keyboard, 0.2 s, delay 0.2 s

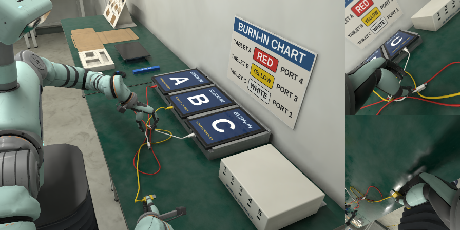R -67 664 517, -23 0 97, 0 100 0, 2, tips 12 32 104, 15 47 105, 3 47 105. L -90 639 823, 6 99 -16, -93 0 -36, 28, tips 13 -19 104, 18 -59 105, 3 -60 105. Base. Camera 720, 0 58 82, 100 0 0

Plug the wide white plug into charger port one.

R> x2 L> f11 s3 i1 e1 x1 thumb 0 -2 0
